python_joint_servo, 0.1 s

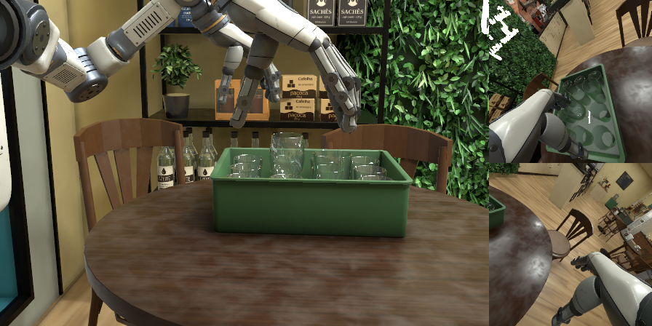R joints 108 12 -88 101 -109 91 -91, 440 53 1024, 0 0 -100, 100 0 0, 96, tips 15 -12 123, 21 106 124, 4 106 125, -13 107 122, -28 104 102. L joints -17 70 51 112 62 -94 27, 363 468 1002, 2 -1 -100, -90 -44 -1, 91, tips 15 6 125, 21 -100 126, 4 -99 126, -13 -100 122, -28 -98 106. Torso joints 522. Camera 433 -523 1109, -8 97 -23, 100 8 0
right.servo_j([1.882, 0.211, -1.541, 1.767, -1.899, 1.594, -1.593])
right.gripper.move(0.096)
right.move_thumb(0.015, -0.012, 0.123)
right.move_index(0.021, 0.106, 0.124)
right.move_middle(0.004, 0.106, 0.125)
right.move_ring(-0.013, 0.107, 0.122)
right.move_little(-0.028, 0.104, 0.102)
left.servo_j([-0.289, 1.215, 0.884, 1.951, 1.090, -1.633, 0.465])
left.gripper.move(0.091)
left.move_thumb(0.015, 0.006, 0.125)
left.move_index(0.021, -0.100, 0.126)
left.move_middle(0.004, -0.099, 0.126)
left.move_ring(-0.013, -0.100, 0.122)
left.move_little(-0.028, -0.098, 0.106)
torso.move(0.522)

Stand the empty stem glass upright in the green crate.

left.servo_j([-0.291, 1.214, 0.895, 1.969, 1.097, -1.665, 0.473])
left.move_middle(0.004, -0.100, 0.126)
left.move_ring(-0.013, -0.099, 0.122)
left.move_little(-0.028, -0.100, 0.105)
